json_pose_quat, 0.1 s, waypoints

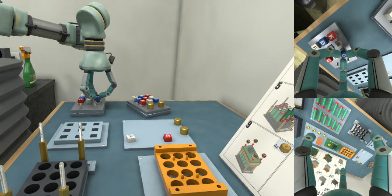R 419 -293 1076, 0 0 -100, 0 100 0, 142, tips 0 -82 147, 71 41 147, -71 41 147. L 389 190 843, 0 0 -100, 100 -3 0, 15, tips 0 16 132, 13 -7 133, -14 -7 132. Camera 456 -429 1025, 15 95 -28, 99 -15 4
{"right": {"position": [0.419, -0.293, 1.076], "rotation": [0.001, 0.000, -1.000, 0.000], "gripper": 0.142, "thumb": [0.000, -0.082, 0.147], "index": [0.071, 0.041, 0.147], "middle": [-0.071, 0.041, 0.147]}, "left": {"position": [0.389, 0.190, 0.843], "rotation": [0.001, 0.718, 0.696, 0.000], "gripper": 0.015, "thumb": [0.000, 0.016, 0.132], "index": [0.013, -0.007, 0.133], "middle": [-0.014, -0.007, 0.132]}}

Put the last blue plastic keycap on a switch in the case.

{"left": {"position": [0.389, 0.190, 0.831], "rotation": [0.002, 0.725, 0.689, 0.000], "gripper": 0.000, "thumb": [0.000, 0.013, 0.130], "index": [0.007, -0.005, 0.130], "middle": [-0.010, -0.005, 0.130]}}
